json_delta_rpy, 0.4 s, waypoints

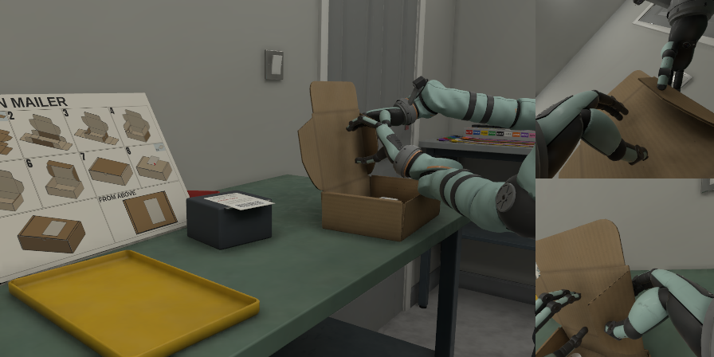R 558 -163 170, 2 86 -50, 100 -2 0, 46, tips 12 11 104, 18 68 106, 4 69 105. L 540 -83 157, 96 -15 -24, -24 3 -97, 56, tips 12 -5 104, 18 -73 105, 3 -74 105. Base. Camera 96 916 276, 55 -82 -18, -83 -56 0

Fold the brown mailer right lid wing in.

{"right": {"position": {"x": -1.4, "y": -68.8, "z": 18.1}, "rotation": {"roll": -0.6, "pitch": 0.3, "yaw": 0.0}, "grip": 0.56, "thumb": {"thumb_x": 0.1, "thumb_y": 0.1, "thumb_z": 1.0}, "index": {"index_x": 0.0, "index_y": 0.2, "index_z": 0.0}, "middle": {"middle_x": 0.0, "middle_y": 0.2, "middle_z": 0.0}}, "left": {"position": {"x": 0.3, "y": 0.0, "z": -0.2}, "thumb": {"thumb_x": 0.1, "thumb_y": -0.1, "thumb_z": 0.0}, "index": {"index_x": 0.0, "index_y": -0.1, "index_z": 0.0}, "middle": {"middle_x": 0.1, "middle_y": 0.3, "middle_z": 0.1}}}
